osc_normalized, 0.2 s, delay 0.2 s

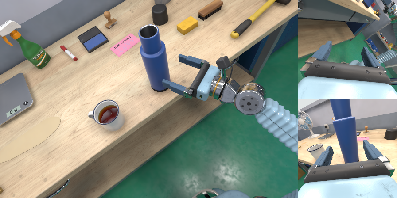R 564 -192 1020, 92 40 0, 40 -92 0, 94. L 367 300 848, 48 -80 -36, -67 -60 43, 94. Camera 268 4 1487, 49 -14 -86, -56 -81 -18

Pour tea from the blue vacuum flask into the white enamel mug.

[-0.071, -0.028, 0.002, 0.000, 0.000, 0.000, -1.00, 0.000, 0.000, 0.000, 0.000, 0.000, 0.000, -1.00]
